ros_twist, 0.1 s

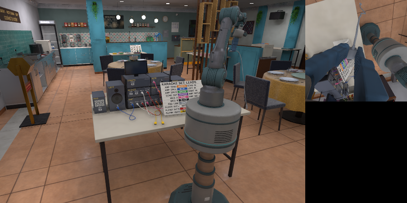R 410 -371 1360, -10 13 -99, -92 37 14, 18. Base. Camera -1010 593 1511, 92 -18 -36, -19 -98 -1

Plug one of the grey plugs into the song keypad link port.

twist: {linear: {x: 0.003, y: 0.003, z: 0.080}, angular: {x: 0.00, y: 0.00, z: 0.00}}
gripper: {position: 0.000}
cmd_vel: {linear: {x: 0.000, y: 0.000}, angular: {z: 0.00}}
